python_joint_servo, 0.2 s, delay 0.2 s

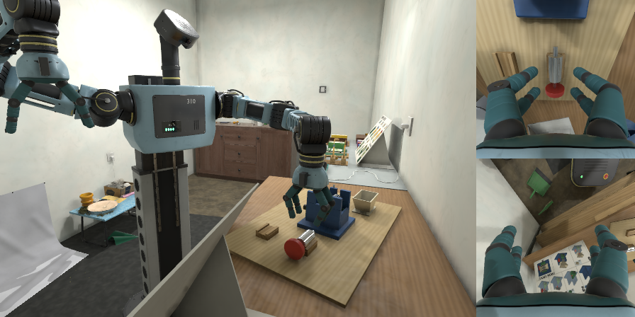R joints 25 108 5 115 -60 110 117, 330 -384 356, 0 0 -100, 0 100 0, 112, tips 19 -66 131, 19 66 131, -19 66 131, -19 -66 131. L joints 82 15 -83 55 -99 90 52, 602 114 107, 0 0 -100, 97 23 0, 51, tips 18 33 131, 19 -34 131, -19 -33 131, -19 33 131. Torso joints 679. Base. Camera 1002 -423 416, -77 59 -24, 61 79 0
right.servo_j([0.441, 1.893, 0.095, 2.005, -1.045, 1.911, 2.040])
right.gripper.move(0.112)
right.move_thumb(0.019, -0.066, 0.131)
right.move_index(0.019, 0.066, 0.131)
right.move_middle(-0.019, 0.066, 0.131)
right.move_ring(-0.019, -0.066, 0.131)
left.servo_j([1.439, 0.261, -1.441, 0.953, -1.734, 1.571, 0.913])
left.gripper.move(0.051)
left.move_thumb(0.018, 0.033, 0.131)
left.move_index(0.019, -0.034, 0.131)
left.move_middle(-0.019, -0.033, 0.131)
left.move_ring(-0.019, 0.033, 0.131)
torso.move(0.679)
base.move(0.000, 0.000, 0.000)

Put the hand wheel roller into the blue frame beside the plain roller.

left.servo_j([1.429, 0.238, -1.447, 0.932, -1.742, 1.553, 0.916])
left.move_thumb(0.018, 0.034, 0.131)
left.move_middle(-0.019, -0.034, 0.131)
